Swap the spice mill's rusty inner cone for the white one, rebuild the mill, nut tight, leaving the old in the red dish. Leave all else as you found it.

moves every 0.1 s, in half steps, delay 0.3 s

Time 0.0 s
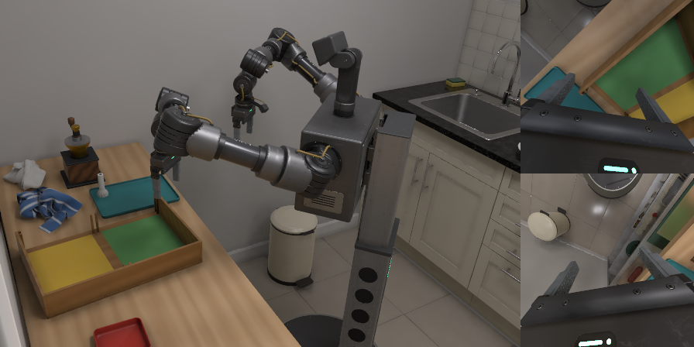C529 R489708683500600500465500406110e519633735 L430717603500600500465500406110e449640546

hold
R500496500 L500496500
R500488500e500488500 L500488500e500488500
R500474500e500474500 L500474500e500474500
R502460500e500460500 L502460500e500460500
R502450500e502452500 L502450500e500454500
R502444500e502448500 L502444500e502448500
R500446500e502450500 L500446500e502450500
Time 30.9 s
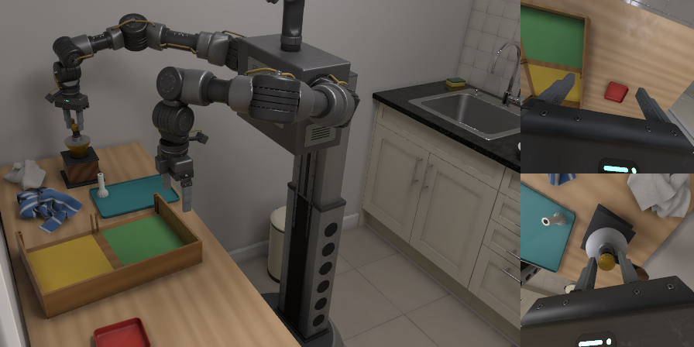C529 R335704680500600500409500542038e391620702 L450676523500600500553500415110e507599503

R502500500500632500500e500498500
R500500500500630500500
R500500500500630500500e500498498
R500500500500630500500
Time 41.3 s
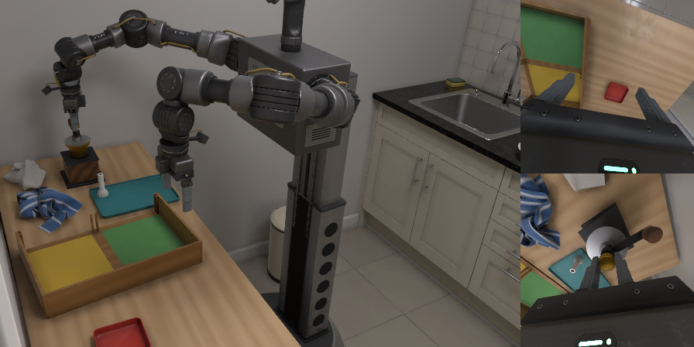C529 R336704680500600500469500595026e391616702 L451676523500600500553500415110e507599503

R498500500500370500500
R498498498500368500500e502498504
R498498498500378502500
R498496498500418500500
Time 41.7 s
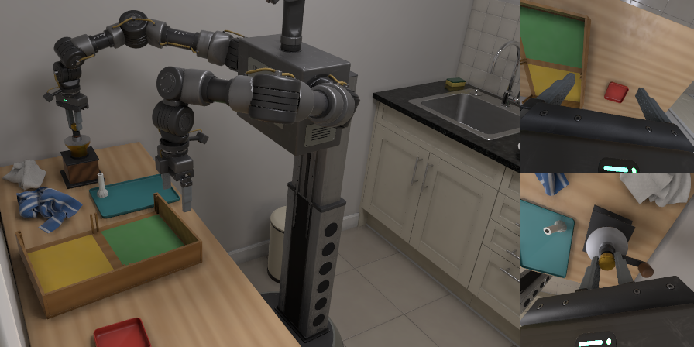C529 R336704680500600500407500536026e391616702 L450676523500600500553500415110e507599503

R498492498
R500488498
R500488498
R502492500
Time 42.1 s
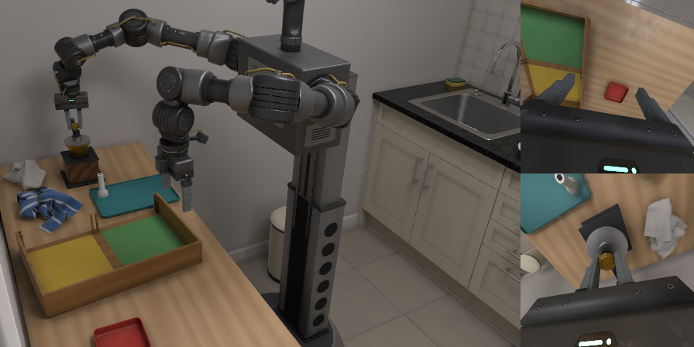C529 R335703680500600500405500468026e391615701 L450676523500600500553500415110e507599503

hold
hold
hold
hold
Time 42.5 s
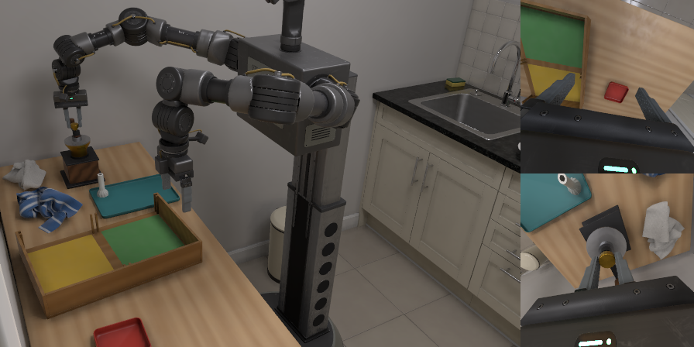C529 R335701679500600500405500468028e391614701 L450676523500600500553500415110e507599503

R502482504
R508466510
R528462530498504500500
R551474553498506500500
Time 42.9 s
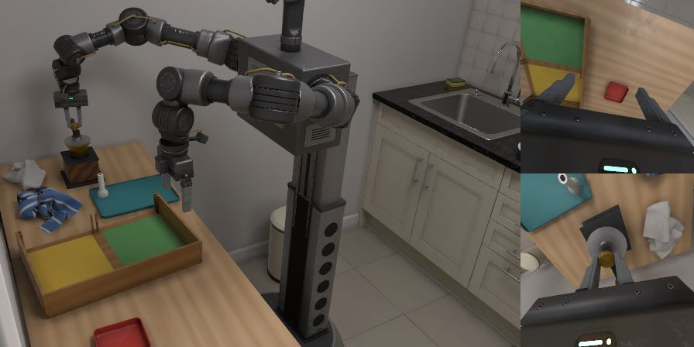C529 R335700680500600500405500468026e392613701 L450676523500600500553500415110e507599503

R571488575500510500500
R581502587500512500500
R585520587500512500500
R579538579500512498500
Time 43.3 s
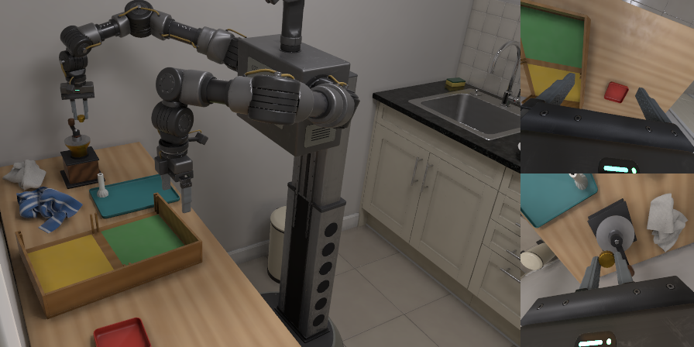C529 R342695687500600500404500470026e394609711 L450676523500600500553500415110e507599503

R567564569500512498500
R553586557500512498500
R538604542500510498500e518568544
R524612528500508500500e508570526
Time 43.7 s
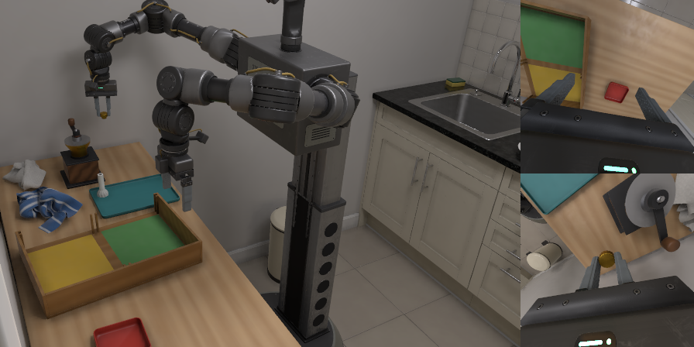C529 R357700704500600500402499479026e403612736 L450676524500600500553500415110e507599503

R514618516500506500500e496566502
R506620506500504502500e488562490
R502618498500504502500e488558478
R502612496
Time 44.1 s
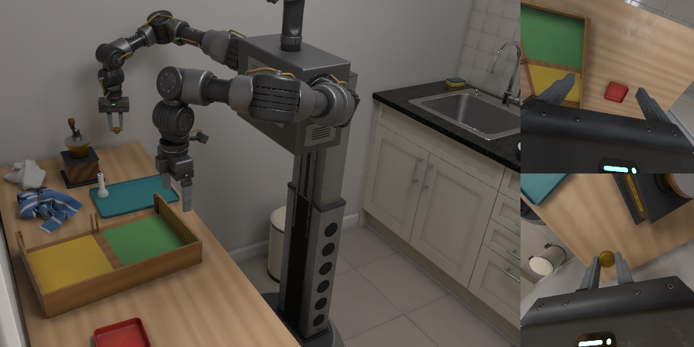C529 R364721711500600500401500485026e407624745 L450676523500600500553500415110e507599503

R502588498498504500500
R500562502
R500538502
R502524500
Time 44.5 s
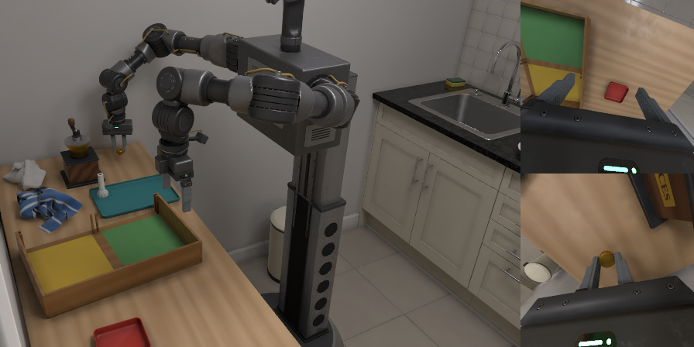C529 R365744712500600500401500488026e404636741 L450676523500600500553500415110e507599503

R502514498
R500504498500500502516
R500504498
hold
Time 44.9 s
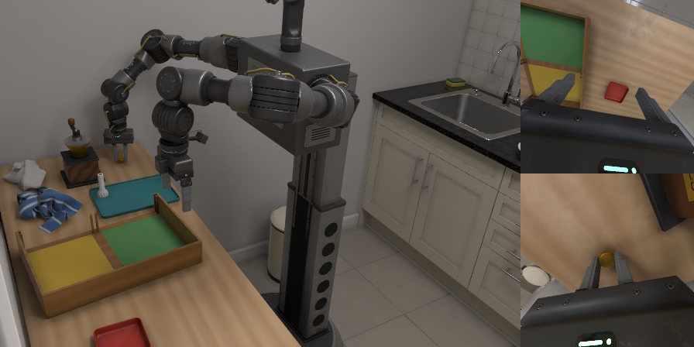C529 R365752712500600500401500489026e403641738 L450676523500600500553500415110e507599503

hold
hold
hold
hold
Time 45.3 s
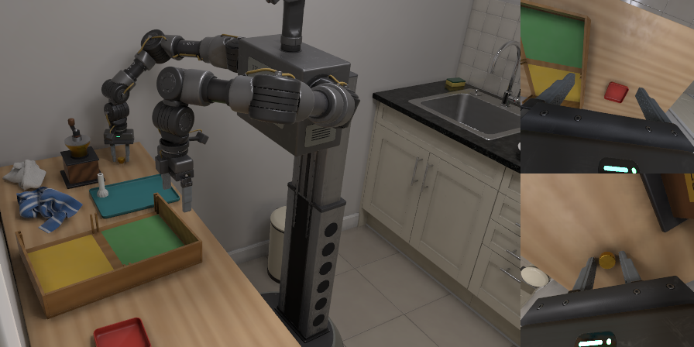C529 R365752712500600500401500489042e403641739 L450676523500600500553500415110e507599503

hold
hold
R500486500
R500466502500502500500
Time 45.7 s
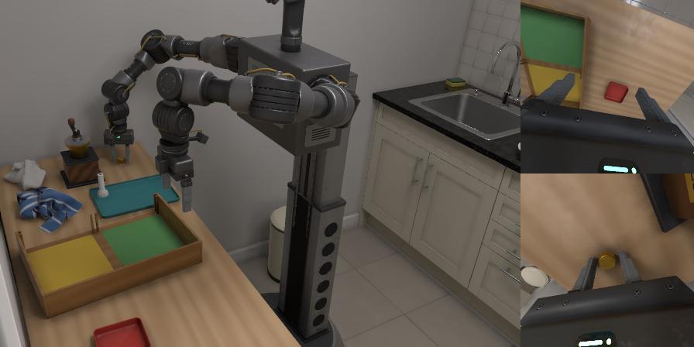C529 R365752712500600500401500489042e403641738 L451676523500600500553500415110e507599503

R502434504500512500500
R502406506500526500500
R502390502500538500500
R500388498500548498500
R498386496500558498500
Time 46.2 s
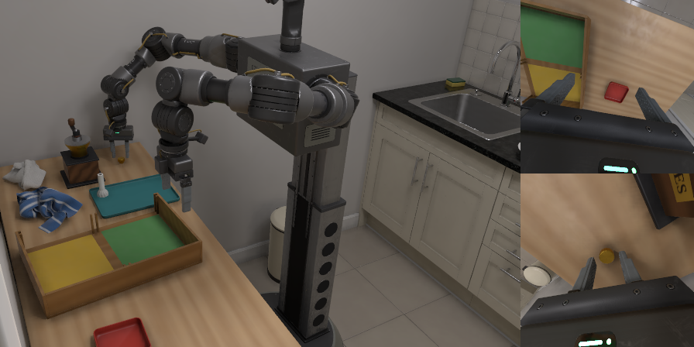C529 R365746712500600500400500492042e404638741 L450676523500600500553500415110e507599503

R496386494502564498500
R488390486502576498500e498452494
R478394474500590498506e488438478
R470408464500598500500e478436460
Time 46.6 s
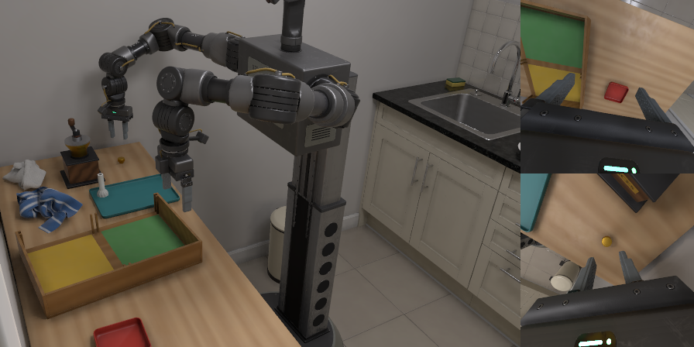C529 R365724712499600499403500523042e409631748 L450676523500600500553500415110e507599503

R466424456502602498500e473442450
R457444452502604498500e467448436
R451462449500604500500e465464432
R447474447500602500500e465476428
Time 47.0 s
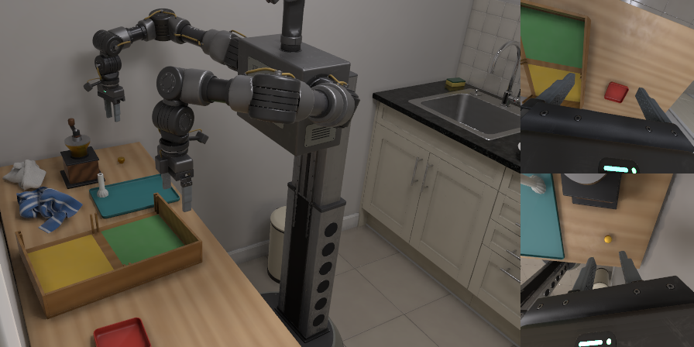C529 R362703708500600499431500572042e407621745 L450676523500600500553500415110e507599503

R449484445500602500500e465482422
R447488441500604500500e465486414
R445494441500604500500
R445498441500602500500e469502406
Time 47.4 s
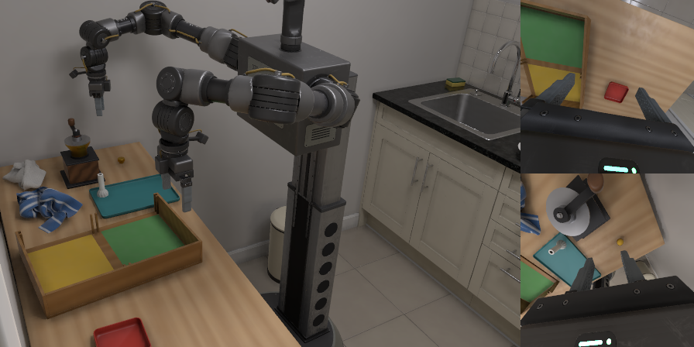C529 R353695698500600500494500600048e401613732 L450676523500600500553500415110e507599503

R447502443502598500500e475506404
R460508454502576502500
R472516468500552502500
R486522486500526502500
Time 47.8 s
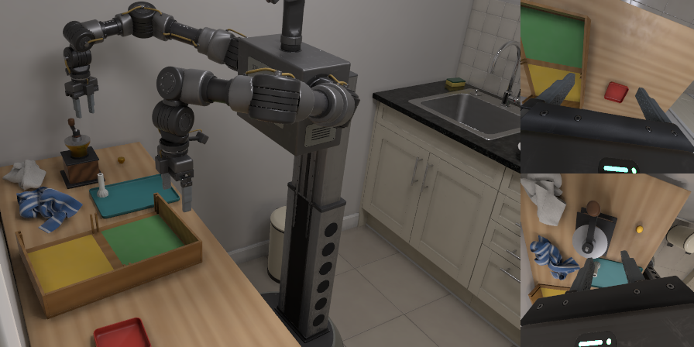C529 R342693686501600499561500579048e394612714 L450676523500600500553500415110e507599503

R496524498500510500500
R500516502
hold
hold
